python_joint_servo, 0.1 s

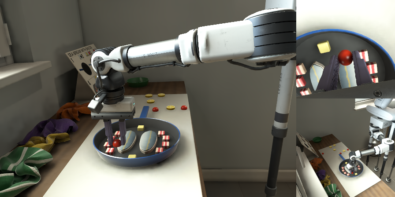R joints -74 102 97 99 79 81 -114, 710 221 75, 0 -1 -100, 100 1 0, 25. Torso joints 579. Base. Camera 538 806 391, 12 -94 -31, -99 -11 -6
arm.servo_j([-1.298, 1.772, 1.698, 1.731, 1.385, 1.413, -1.986])
arm.gripper.move(0.025)
torso.move(0.579)
base.move(0.000, 0.000, 0.000)

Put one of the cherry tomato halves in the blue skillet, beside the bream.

arm.servo_j([-1.299, 1.769, 1.704, 1.728, 1.392, 1.410, -1.982])
arm.gripper.move(0.022)
